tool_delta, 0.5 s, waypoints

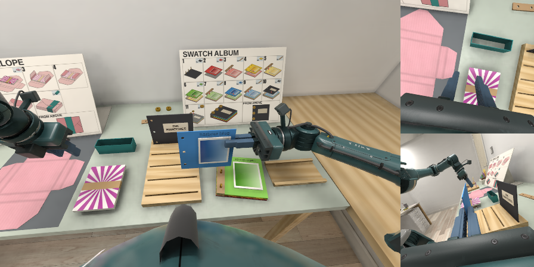R 76 331 299, -100 0 -8, -8 12 99, 5. L -362 358 286, -3 95 31, 100 2 4, 34. Base. Head -5 45. Camera 489, 0 71 71, 100 0 0

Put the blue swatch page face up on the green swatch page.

R483503429490500549495 L500500500 B500500500 E500500
